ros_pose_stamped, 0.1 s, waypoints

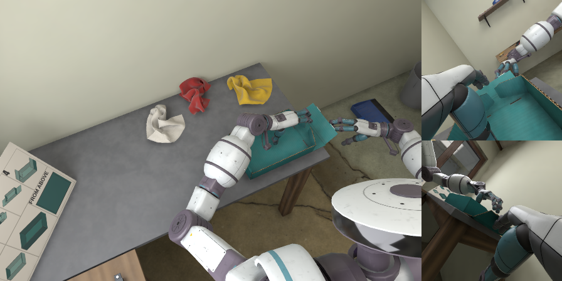R 667 -374 704, 33 69 -64, 29 58 77, 119, tips 21 -14 152, 30 130 153, 6 131 155. L 703 -157 792, 5 -40 -91, -14 90 -41, 119, tips 22 25 146, 30 -140 147, 6 -141 147. Base. Camera 47 354 2007, 51 -12 -85, -29 -96 -4
right_pose: {position: {x: 0.6670, y: -0.3740, z: 0.7045}, orientation: {x: 0.207, y: 0.883, z: 0.412, w: 0.092}}
right_gripper: {position: 0.1190}
right_thumb: {thumb_x: 0.0215, thumb_y: -0.0140, thumb_z: 0.1517}
right_index: {index_x: 0.0295, index_y: 0.1303, index_z: 0.1532}
right_middle: {middle_x: 0.0059, middle_y: 0.1306, middle_z: 0.1547}
left_pose: {position: {x: 0.7033, y: -0.1569, z: 0.7920}, orientation: {x: -0.076, y: 0.975, z: -0.207, w: 0.011}}
left_gripper: {position: 0.1190}
left_thumb: {thumb_x: 0.0216, thumb_y: 0.0253, thumb_z: 0.1455}
left_index: {index_x: 0.0297, index_y: -0.1401, index_z: 0.1467}
left_middle: {middle_x: 0.0057, middle_y: -0.1410, middle_z: 0.1472}
base: {forward: 0.0000, left: 0.0000, turn_left: 0.000}

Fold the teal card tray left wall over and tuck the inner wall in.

right_pose: {position: {x: 0.6661, y: -0.3744, z: 0.7055}, orientation: {x: 0.207, y: 0.883, z: 0.412, w: 0.092}}
right_thumb: {thumb_x: 0.0215, thumb_y: -0.0132, thumb_z: 0.1524}
right_index: {index_x: 0.0295, index_y: 0.1302, index_z: 0.1533}
right_middle: {middle_x: 0.0060, middle_y: 0.1304, middle_z: 0.1547}
left_pose: {position: {x: 0.7021, y: -0.1563, z: 0.7914}, orientation: {x: -0.076, y: 0.975, z: -0.207, w: 0.012}}
left_gripper: {position: 0.1185}
left_thumb: {thumb_x: 0.0216, thumb_y: 0.0363, thumb_z: 0.1385}
left_index: {index_x: 0.0297, index_y: -0.1511, index_z: 0.1377}
left_middle: {middle_x: 0.0057, middle_y: -0.1520, middle_z: 0.1392}
base: {forward: 0.0001, left: 0.0001, turn_left: -0.001}
